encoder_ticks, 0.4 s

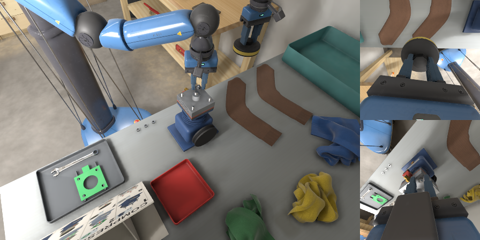R joints -22 42 64 0 -106 -100, 624 6 1081, 1 0 -100, 84 54 0, 23. L joints 8 49 56 0 -105 135, 689 298 1107, 0 0 -100, -60 -80 0, 36. Torso joints 829. Base. Camera 827 -452 1589, -29 49 -82, 86 51 0
1794,2530,2779,2044,838,907,23,2137,2605,2690,2050,850,3585,36,829,0,0,2048

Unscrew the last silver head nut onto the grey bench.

1794,2529,2780,2045,838,1532,23,2137,2604,2691,2050,849,3585,0,829,0,0,2048
